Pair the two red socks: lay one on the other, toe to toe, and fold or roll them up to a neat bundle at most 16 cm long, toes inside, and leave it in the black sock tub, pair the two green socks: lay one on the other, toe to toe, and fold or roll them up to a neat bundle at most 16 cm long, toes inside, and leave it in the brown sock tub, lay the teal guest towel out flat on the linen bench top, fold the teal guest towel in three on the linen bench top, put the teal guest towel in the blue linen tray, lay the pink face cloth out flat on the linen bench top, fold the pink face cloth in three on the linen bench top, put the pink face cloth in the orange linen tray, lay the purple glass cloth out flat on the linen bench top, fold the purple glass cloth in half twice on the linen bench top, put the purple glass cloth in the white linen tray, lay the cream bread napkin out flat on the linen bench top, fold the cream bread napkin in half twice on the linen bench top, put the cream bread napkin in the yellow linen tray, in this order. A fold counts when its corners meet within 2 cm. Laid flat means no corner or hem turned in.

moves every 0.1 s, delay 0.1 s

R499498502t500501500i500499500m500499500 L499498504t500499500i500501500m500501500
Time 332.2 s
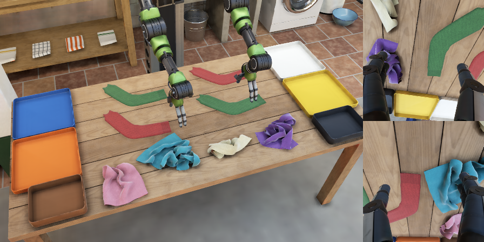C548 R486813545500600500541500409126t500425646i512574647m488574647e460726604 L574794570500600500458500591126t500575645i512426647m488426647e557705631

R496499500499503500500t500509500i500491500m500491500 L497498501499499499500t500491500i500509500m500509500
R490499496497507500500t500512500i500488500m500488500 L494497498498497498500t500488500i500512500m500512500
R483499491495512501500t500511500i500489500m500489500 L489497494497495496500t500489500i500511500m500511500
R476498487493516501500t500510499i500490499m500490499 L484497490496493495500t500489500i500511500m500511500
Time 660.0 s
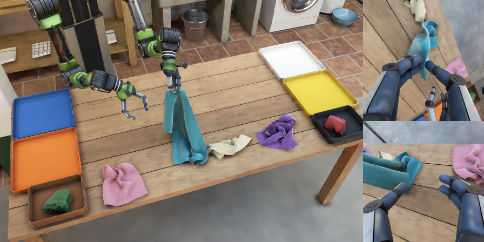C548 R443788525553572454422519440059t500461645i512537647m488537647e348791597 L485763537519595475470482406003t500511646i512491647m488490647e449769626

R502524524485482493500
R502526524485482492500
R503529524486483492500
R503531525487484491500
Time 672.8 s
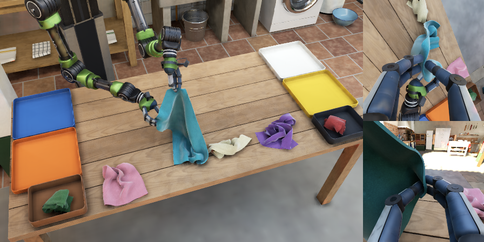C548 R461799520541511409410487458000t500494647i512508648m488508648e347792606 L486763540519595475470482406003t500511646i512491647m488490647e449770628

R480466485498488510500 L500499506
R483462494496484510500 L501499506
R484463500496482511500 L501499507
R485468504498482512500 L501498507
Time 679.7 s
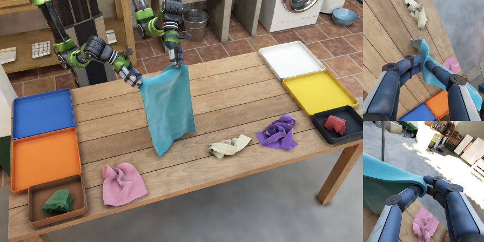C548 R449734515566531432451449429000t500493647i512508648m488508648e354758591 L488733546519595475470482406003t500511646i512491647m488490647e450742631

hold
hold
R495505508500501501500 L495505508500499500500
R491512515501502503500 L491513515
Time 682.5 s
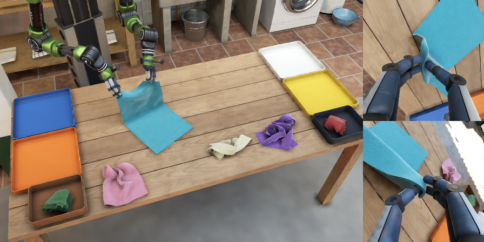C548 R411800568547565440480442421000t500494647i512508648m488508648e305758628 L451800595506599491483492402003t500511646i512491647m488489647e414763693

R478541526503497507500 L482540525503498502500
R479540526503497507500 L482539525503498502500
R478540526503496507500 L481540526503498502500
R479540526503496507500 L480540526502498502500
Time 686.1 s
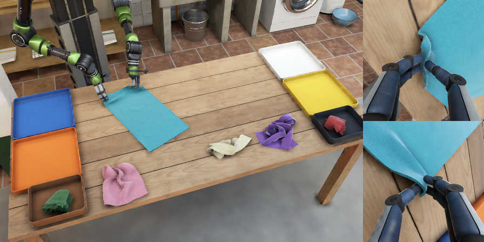C548 R382838602536581454504449414000t500493647i512508648m488507648e284754634 L424840628500600500489500401003t500510646i512491647m488489647e400757724

R496498505
hold
L502501498
hold
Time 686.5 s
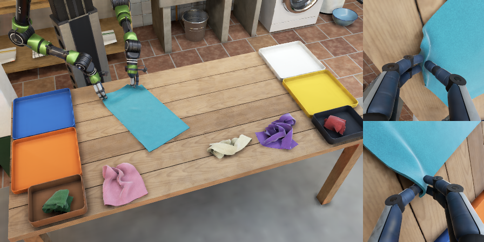C548 R380838604537581453504449414000t500493647i512508648m488507648e283754634 L422839630501600499488499401003t500510646i512491647m488489647e399757726

R500501499 L502502499
R497503502 L500506502
R494505503 L498510505
R493507504 L498513506
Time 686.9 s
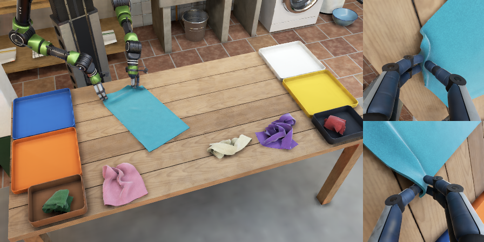C548 R381838603536581454504449414000t500493647i512508648m488507648e283754634 L423840629500600500488500401003t500510646i512491647m488489647e399757725

R494507503 L499512505
L500509503
hold
hold
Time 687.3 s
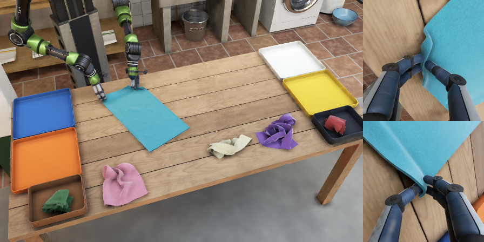C548 R379840604537581454504449414000t500494647i512508648m488507648e282753634 L422843631500600499488500401003t500510646i512491647m488489647e399757725

hold
R498500501 L500501503
R497500502t500508495i500495497m500495497 L501501507t500496497i500502498m500503498
R495500503t500496498i500504499m500505499 L502501511t500509500i500489500m500491500
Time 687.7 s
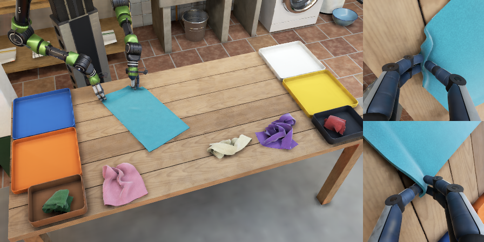C548 R379840604537581454504449414000t500493647i512508648m488507648e282753634 L422844631500600499489499401003t500510646i512491647m488489647e399757725

R492500504t500486498i500512499m500512499 L502501514t500520500i500479500m500481500
R489500505t500485499i500513500m500513500 L501500514t500522500i500478500m500479500
R486499506t500487500i500511500m500511500 L501500512t500519500i500480500m500481500
R485499506t500494500i500505500m500505500 L501500508t500513499i500486499m500486499
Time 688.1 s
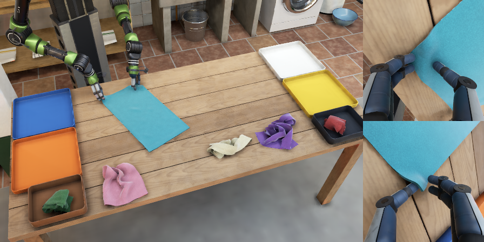C548 R376840606536581454504449414020t500481645i512518647m488518647e280752634 L423844635500600499489500401039t500529645i512473647m488473647e397756727

R484499506t500498500 L500500505t500508499i500490499m500490499
R485498506 L500500503t500503500i500497500m500497500
R486498505 Lt500489499i500509500m500509500
R489498504 Lt500478496i500518498m500518498
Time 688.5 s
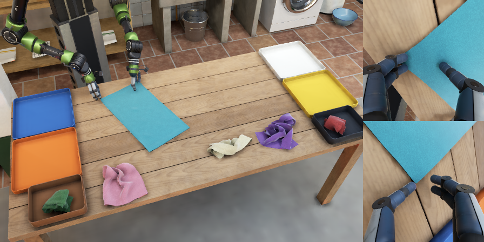C548 R371840608536581454504449414027t500477645i512521647m488521647e275750633 L423844637500600499489499401058t500538645i512463646m488464646e396755729

R491498503 Lt500470491i500524495m500524495
Lt500478493i500519495
Lt500514504i500490502m500490502
hold
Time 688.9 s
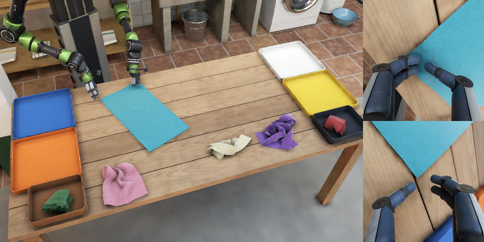C548 R368839608537581454504449414027t500477645i512521647m488521647e272748633 L423844637500600499489500401006t500510638i512486642m488486642e396755729

Lm500484504
hold
Li500496501m500496501
Rt500496500i500504500m500504500 Lt500498501i500502501m500502501
R499499500503504500500t500494500i500507500m500507500 L500498501t500490498i500507499m500507499
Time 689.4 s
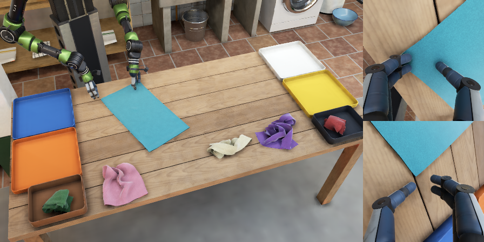C548 R368839608537581454504449414027t500477645i512521647m488521647e272748633 L423844637500600499489500401045t500532645i512470646m488470646e396755729

R498497499506508500500i500506500m500506500 L500496501t500480494i500515496m500515496
R498494497509513499500 L500493500t500475491i500520495m500520494
R499492496512516498500 L500491500t500506502i500496501m500496501
R500490496513518497500 L500490500i500490503
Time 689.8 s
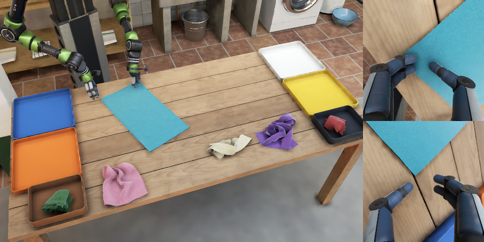C548 R368839608533583455497454411039t500472646i512527647m488527647e273748636 L423843637501600500489500401014t500514641i512482643m488483643e395755729

R500489495514519497500 L500490500
R502487494514520496500 L500489500
R503487493514520495500 L501488500
R504488492512521496500 L501486499t500501500
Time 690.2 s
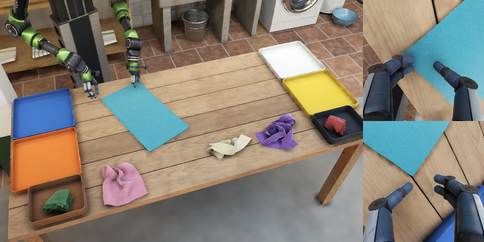C548 R367835607527588462477468408039t500471646i512528647m488528647e277748647 L423840637500600499489499401037t500528645i512473646m488473646e395754730

R503490492511521498500 L502485498500499500500
R502494492510522501500 L501486497
R501497493509522503500 L500489497
R500500494509523504500 L500491497
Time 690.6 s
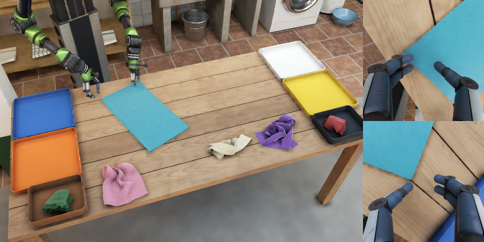C548 R368832604522592468455480413039t500471646i512528647m488528647e281748653 L423835637500600499489499401039t500529645i512473646m488473646e395754731

R499501495508523505500 L499493498
R499501496508523505500 L499494498
R500500496507523504500 L499496498
R501500497507524503500 L499496498
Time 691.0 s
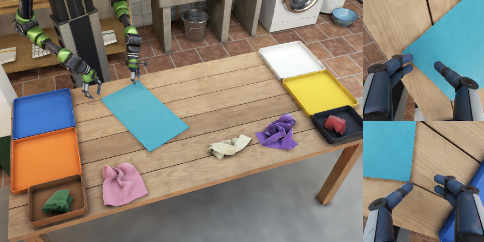C548 R368832603509596473435485425039t500471646i512528647m488528647e284750651 L423832636501600499489499401039t500529645i512473646m488473646e395754731

R501500497506524503500 L499496498
R503500498506524503500 L499497498
R504499498506524502500 L499497498
R507499498506524501500 L499497498
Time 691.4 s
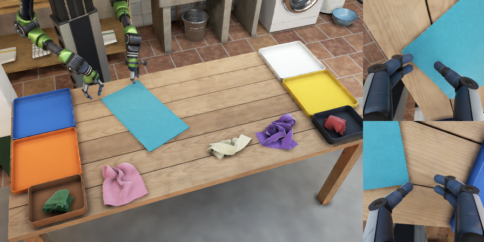C548 R368833602499598479418487444039t500471646i512528647m488528647e285751649 L423831635500600499489500401039t500529645i512473646m488473646e396754731

R508498498506524500500 L499497498
R510498498506524499500 L499498497
R512498498506524498500 L498498497
R515497498505524498500 L498498497
